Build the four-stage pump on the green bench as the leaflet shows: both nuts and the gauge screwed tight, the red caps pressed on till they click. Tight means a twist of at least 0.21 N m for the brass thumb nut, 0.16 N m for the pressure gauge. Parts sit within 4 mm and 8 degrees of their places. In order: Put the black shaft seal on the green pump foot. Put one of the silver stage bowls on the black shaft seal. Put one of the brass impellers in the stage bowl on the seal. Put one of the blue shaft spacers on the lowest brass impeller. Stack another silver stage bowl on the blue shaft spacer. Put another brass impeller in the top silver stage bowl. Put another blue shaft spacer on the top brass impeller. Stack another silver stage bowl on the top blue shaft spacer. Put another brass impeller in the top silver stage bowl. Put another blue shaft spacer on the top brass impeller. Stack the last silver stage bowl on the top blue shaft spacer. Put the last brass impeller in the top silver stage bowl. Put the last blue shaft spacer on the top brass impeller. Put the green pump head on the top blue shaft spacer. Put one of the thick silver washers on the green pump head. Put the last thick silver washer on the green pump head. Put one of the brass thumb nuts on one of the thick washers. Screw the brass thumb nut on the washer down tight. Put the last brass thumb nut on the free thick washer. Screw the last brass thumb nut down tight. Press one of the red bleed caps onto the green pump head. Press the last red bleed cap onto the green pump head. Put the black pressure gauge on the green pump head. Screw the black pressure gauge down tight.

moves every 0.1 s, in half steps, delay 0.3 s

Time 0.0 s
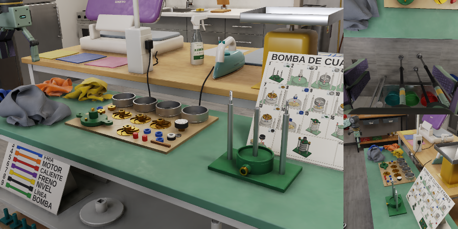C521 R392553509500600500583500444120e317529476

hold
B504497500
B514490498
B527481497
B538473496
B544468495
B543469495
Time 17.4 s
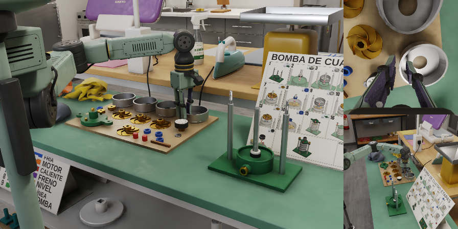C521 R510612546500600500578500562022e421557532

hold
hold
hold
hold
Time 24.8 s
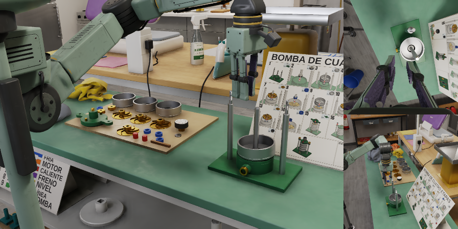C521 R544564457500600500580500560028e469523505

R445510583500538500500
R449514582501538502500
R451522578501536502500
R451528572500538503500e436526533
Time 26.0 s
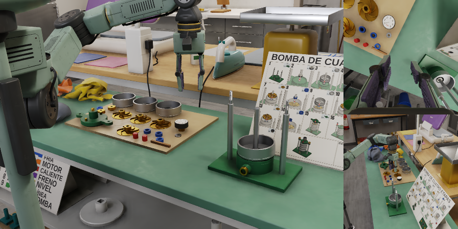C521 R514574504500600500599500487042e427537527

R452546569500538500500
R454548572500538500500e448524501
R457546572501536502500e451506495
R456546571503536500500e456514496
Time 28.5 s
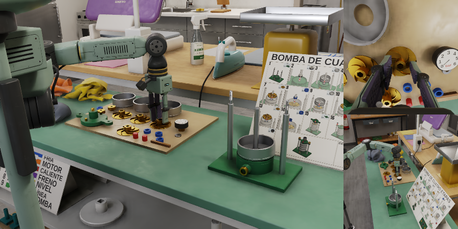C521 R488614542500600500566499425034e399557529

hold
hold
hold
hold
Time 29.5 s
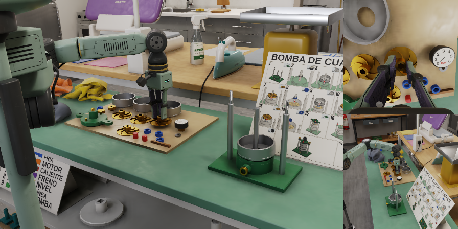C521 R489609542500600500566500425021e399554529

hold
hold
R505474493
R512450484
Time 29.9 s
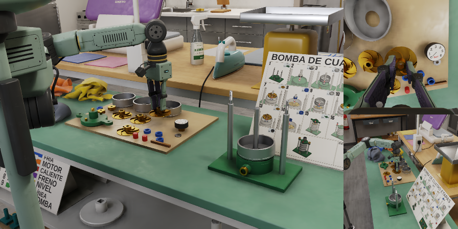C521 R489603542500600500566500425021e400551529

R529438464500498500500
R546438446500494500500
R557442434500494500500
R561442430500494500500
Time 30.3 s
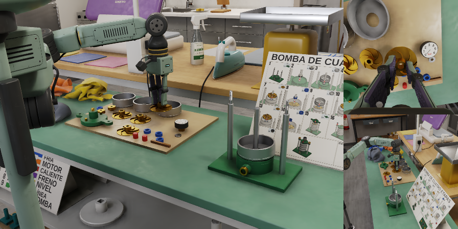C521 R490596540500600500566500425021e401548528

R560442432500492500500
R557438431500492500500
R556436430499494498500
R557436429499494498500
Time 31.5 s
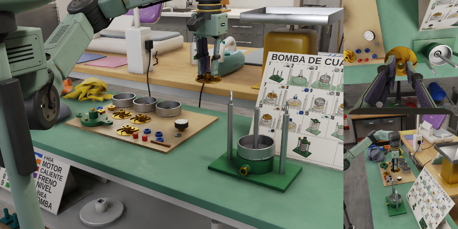C521 R526562497499600500576501435021e443524519

R562498416499494498500e578508458
R563500418499494498500
R554512434502494499500
R540528452
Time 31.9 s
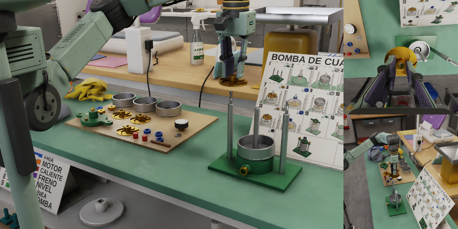C521 R542559476499600500579500439021e460523510

R521540476499498498500
R508542491
R500526500
R500510500
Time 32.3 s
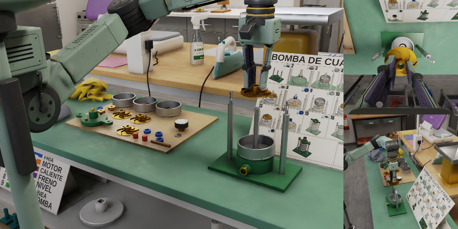C521 R553563463500600501581501442021e474524501

hold
hold
R500508506500502500500
R499518508500504500500
R500522506500504500500
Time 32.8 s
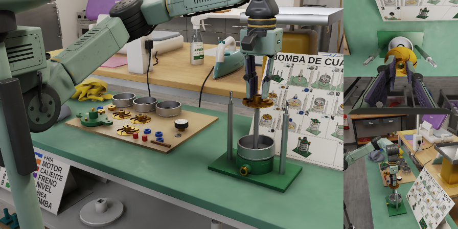C521 R553568463500600500582500442021e475527502

R500518503
R500516500
R500518503
hold
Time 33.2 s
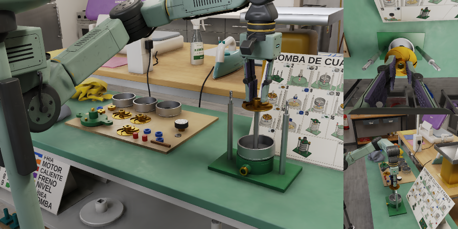C521 R553571464500600500580500440021e474529504

hold
hold
R500520506
R500542506
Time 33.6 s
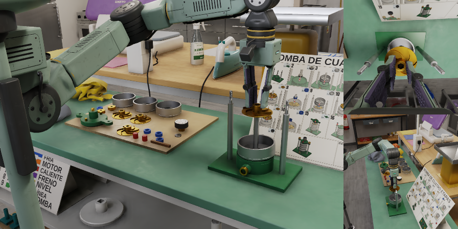C521 R553575463500600499580500440021e474530505

R501558504
R501562504
R500564506
R500562506
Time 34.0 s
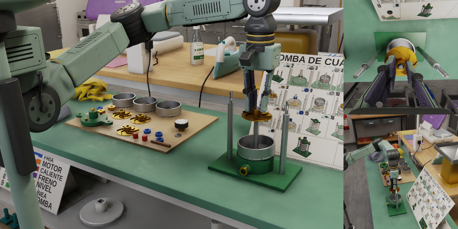C521 R553579463500600499580499440021e474532506

R500558506
R501552504
R501536504
R501524502
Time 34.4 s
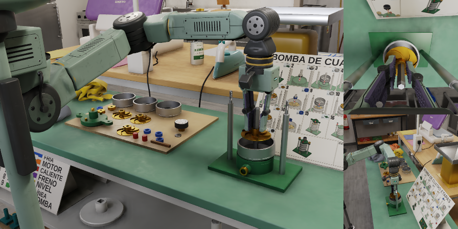C521 R553592463500600499580500440021e475538508

hold
R500504503
hold
hold
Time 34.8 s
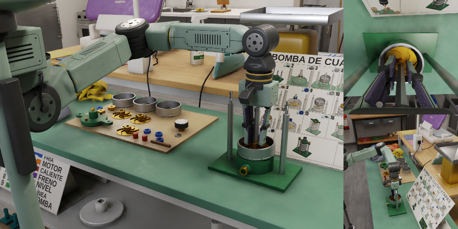C521 R553600463500600499580500440021e475542509

R500502503
R501504504
R501504504
hold
hold
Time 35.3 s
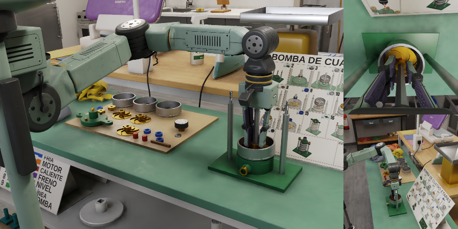C521 R553601463500600499580500440021e475542509

R500504503503500500515
R500504503503500500512
hold
R500500500500500500500
R502500499
hold
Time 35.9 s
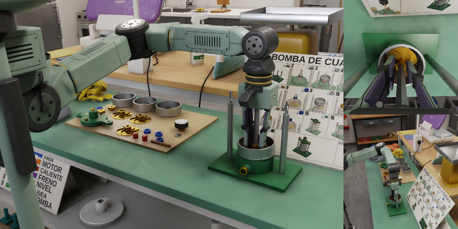C521 R553601464500600500580500440025e475542509

hold
hold
R497472503
R497444505
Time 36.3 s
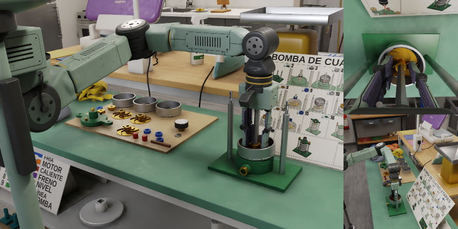C521 R554601464500600500580500440033e475542509

R501418504
R507406502
R507396499
R502396499500500500505
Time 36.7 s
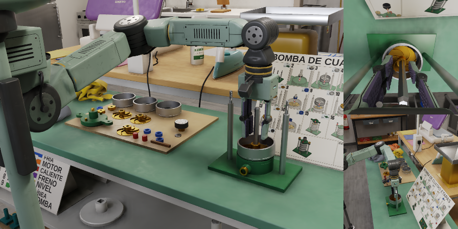C521 R553594464500600500580500440033e475539509

R490400506
R473412521
R445444543
R422476560500500500497
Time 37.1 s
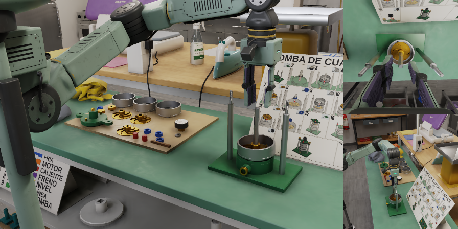C521 R554572465500600500580500440034e475530504

R413502571e407496558
R415512572
R420522570500500503500
R425532569
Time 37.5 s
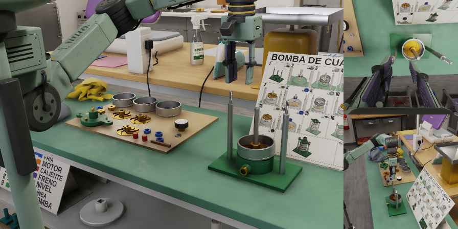C521 R541561474501600500580499440035e464525509

R428544563
R428552555
R431556552
R431560555
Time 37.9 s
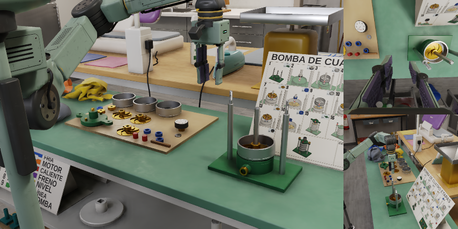C521 R525566489501600500580499440035e445527520

R431562558
R430564559
R432562559
R435560557
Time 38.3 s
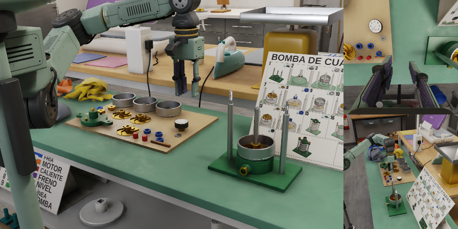C521 R510579501501600500580500440035e427535527

R440558553
R445560546
R461558532
R474558522
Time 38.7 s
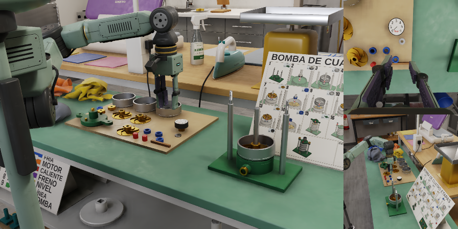C521 R497591512501600500580499440035e409545529

R488550511
R495544504
R498524501
R500508500
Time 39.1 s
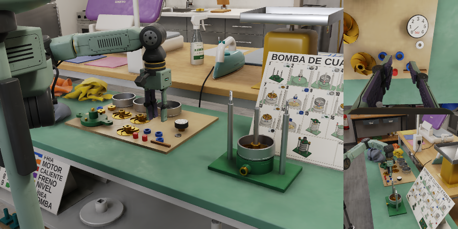C521 R487605519500600500580500440035e399553529

hold
hold
R501520502
R503538503
R503538503
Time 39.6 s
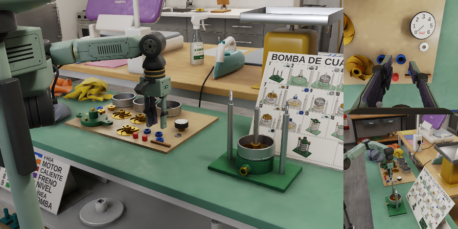C521 R487609520500600500580500440035e398556529

R501528502
R500514500
hold
R500500500
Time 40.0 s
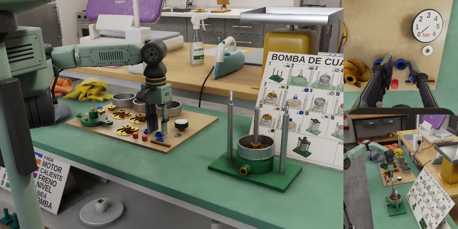C521 R488616520500600500580500440035e398559529

R500500500500500500483
hold
hold
hold
hold
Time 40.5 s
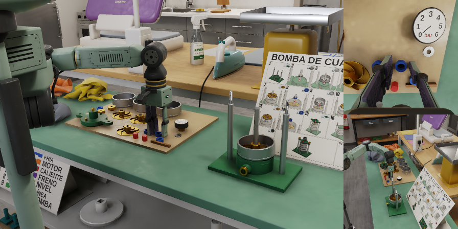C521 R488617520500600500580500440034e398560529

hold
hold
hold
R500476500
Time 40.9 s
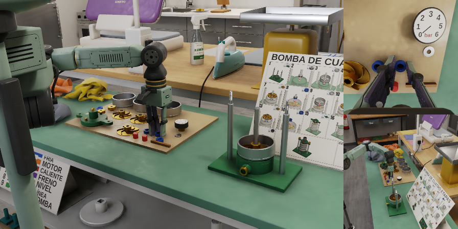C521 R488617520500600500580500440022e398560529

R498454501
R498446501
R500452500
R500470500
R500490500
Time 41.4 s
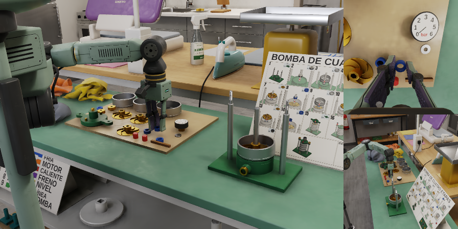C521 R488612520500600500580500440022e398557529

hold
hold
R506476495
R516450488
R534436472
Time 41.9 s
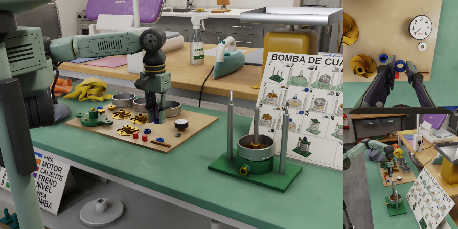C521 R487606520500600500580500440022e398554529

R551438455
R564436446
R569436442
R569436442
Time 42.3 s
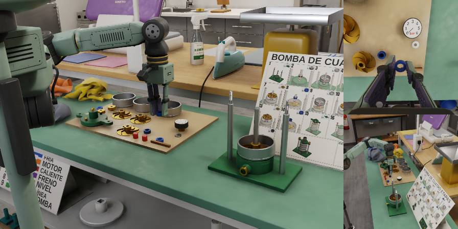C521 R490599518500600500580500440022e403549529

R569436442
R566438442
R565440440
R566444439
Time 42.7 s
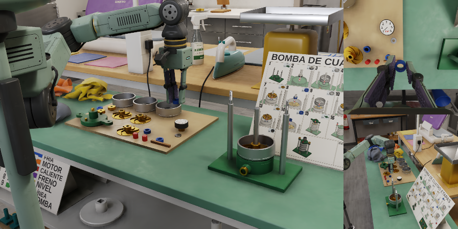C521 R505583505500600500580500440022e420540528

R569450436
R569460436
R569468436
R574478432
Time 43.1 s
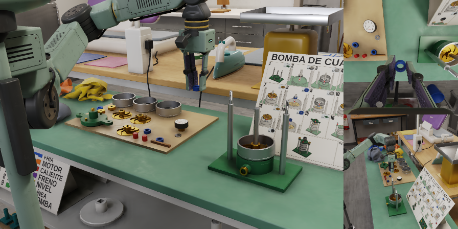C521 R520570493500600500580500440022e438531523

R578486428e581482447
R583494427
R578502434
R560518453
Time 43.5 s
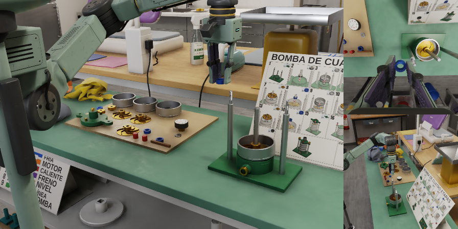C521 R535563479499600500580501440022e456526514

R539534471
R519546488
R506544498
R501526502
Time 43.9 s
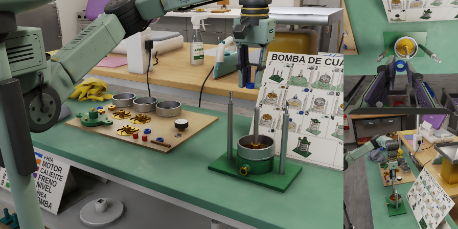C521 R551563465499600500580501440022e472525503

R498510501
hold
hold
R503508497
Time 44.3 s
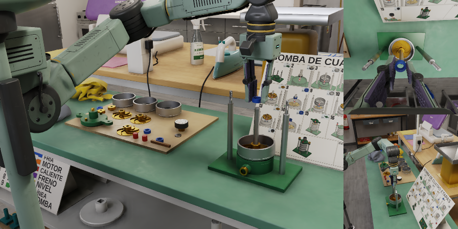C521 R553571464500600500580500440022e474529504

R505518496
R505522496
R502518499
R502516499
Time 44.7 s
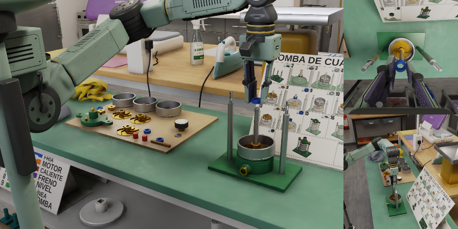C521 R553572464500600500580500440022e474529504

R502516499
hold
R502506499
hold
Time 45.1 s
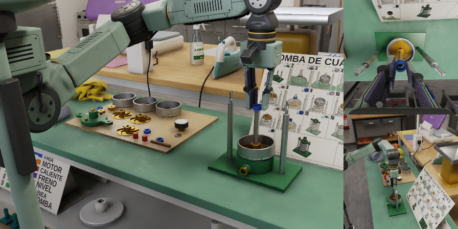C521 R554576463500600500580500440022e475531504

hold
R503526497
R503550497
R505568496
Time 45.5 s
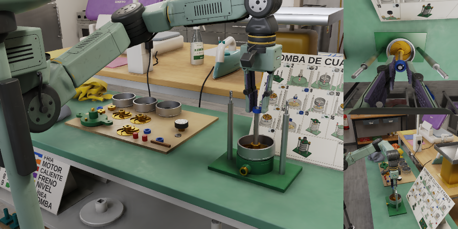C521 R554578463500600500580500440022e475531504

R505568496
R505566496
R505560496
R505546496
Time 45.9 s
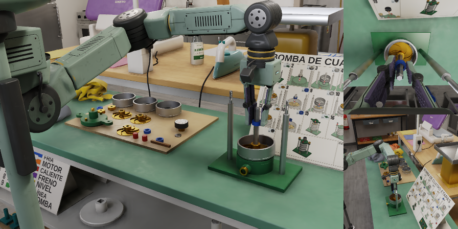C521 R554588463500600500580501440022e475535506

R505528496
R505514496
hold
hold
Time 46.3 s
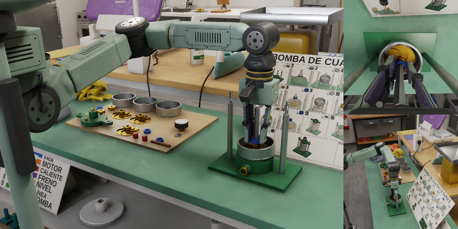C521 R554599463500600500580500440022e476541508

R505504496499500498515
R505504496499500498513
hold
hold
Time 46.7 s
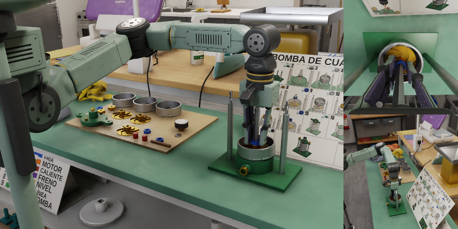C521 R554599463499600501580501440022e476541508

hold
hold
hold
hold
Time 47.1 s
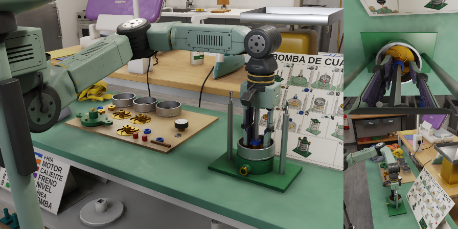C521 R554600462500600500580500440035e476542508

R498470501
R497436503
R496410501
R497398500
R500390500
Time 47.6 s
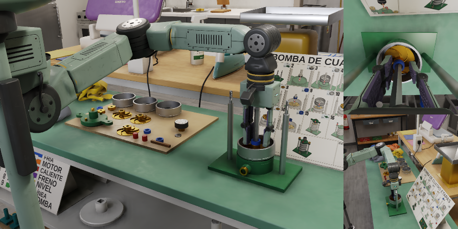C521 R554598462500600500580500440035e476541508

R498394504500500500540
R483416526500498500540
R464442553500494500540
R447470576500492500540e435480538
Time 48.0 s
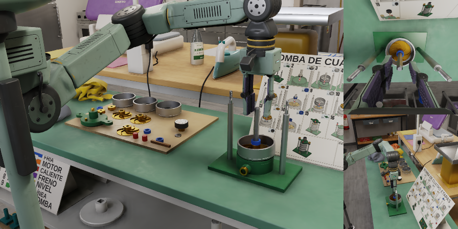C521 R554577463500600500580500440035e475531505

R438490587500490503540
R435502589500490503540
R438510590500490500540
R438514590500490500538
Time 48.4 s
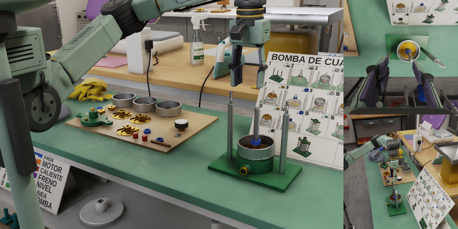C521 R547563473501600500582499443054e466525508

R436518588500490503500
R437524592500490503500
R437530595501490502500
R433532593501490502500
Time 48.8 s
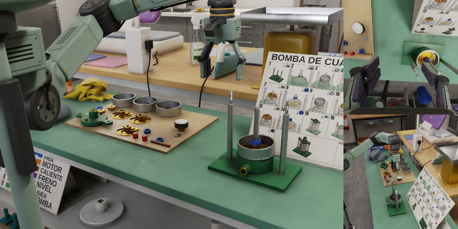C521 R533564491501600500586499449090e449526518

R432528586500492500500
R431532588500490500500
R432534589501490502500
R433532588501490502500
